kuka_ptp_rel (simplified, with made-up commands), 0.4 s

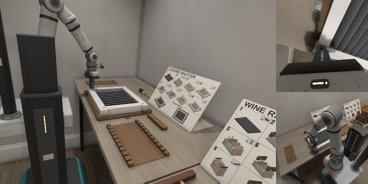R joints 70 4 141 0 35 -6, 168 -291 68, 0 0 -100, -90 -43 0, 8. Torso joints 429. Base. Camera -984 -59 445, 83 -45 -32, -45 -89 9

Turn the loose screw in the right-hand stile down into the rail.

PTP_REL {A1 0.04, A2 0.16, A3 -0.13, A4 -0.02, A5 0.15, A6 46.61}
GRIP(0.0)
